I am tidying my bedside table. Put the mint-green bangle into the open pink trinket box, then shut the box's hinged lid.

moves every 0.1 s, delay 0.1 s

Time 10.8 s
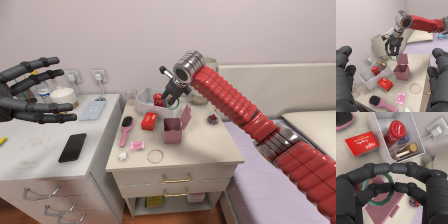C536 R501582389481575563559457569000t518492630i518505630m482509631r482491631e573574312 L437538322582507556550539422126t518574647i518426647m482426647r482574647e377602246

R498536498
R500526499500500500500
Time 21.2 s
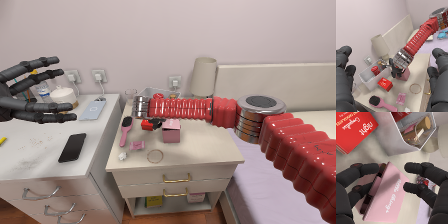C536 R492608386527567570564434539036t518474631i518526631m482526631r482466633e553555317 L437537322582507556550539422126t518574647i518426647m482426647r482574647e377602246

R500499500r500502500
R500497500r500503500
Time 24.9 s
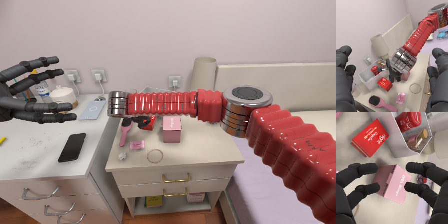C536 R478597376526566570563433539041t518471631i518529631m482529631r482471631e542548316 L437537322582507556550539422126t518574647i518426647m482426647r482574647e377602246

R495485491t500495503i500505503m500505503r500495503
R498492495t500496503
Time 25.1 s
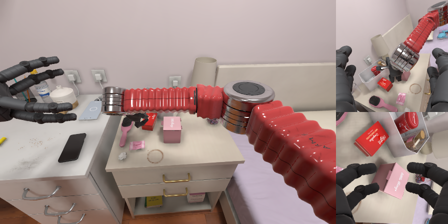C536 R476592373526566570563434539044t518470631i518530631m482530631r482470631e541545316 L437537322582507556550539422126t518574647i518426647m482426647r482574647e377602246

hold
hold
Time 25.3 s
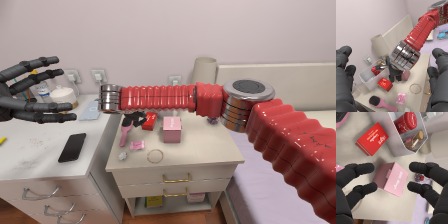C536 R476591372526567570563434539052t518466633i518534633m482534633r482466633e541545316 L437537322582507556550539422126t518574647i518426647m482426647r482574647e377602246

hold
hold
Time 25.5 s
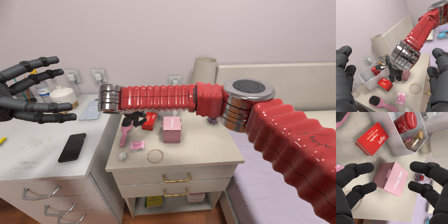C536 R476591372526567570564434539053t518466634i518535634m482534634r482466634e541545316 L437537322582507556550539422126t518574647i518426647m482426647r482574647e377602246

hold
hold
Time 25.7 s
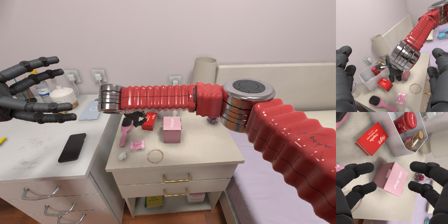C536 R476591372526567570564434539053t518466634i518535634m482535634r482466634e541545316 L437537322582507556550539422126t518574647i518426647m482426647r482574647e377602246

hold
hold
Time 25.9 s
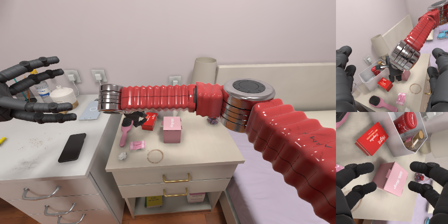C536 R476591372526567570564434539053t518466634i518535634m482535634r482466634e541545316 L437537322582507556550539422126t518574647i518426647m482426647r482574647e377602246

hold
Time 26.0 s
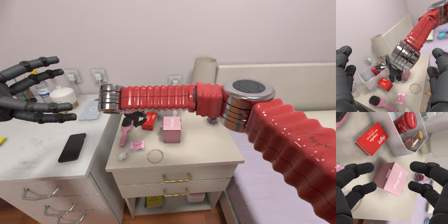C536 R476591372526567570564434539053t518466634i518535634m482535634r482466634e541545316 L437537322582507556550539422126t518574647i518426647m482426647r482574647e377602246

hold
hold
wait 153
done
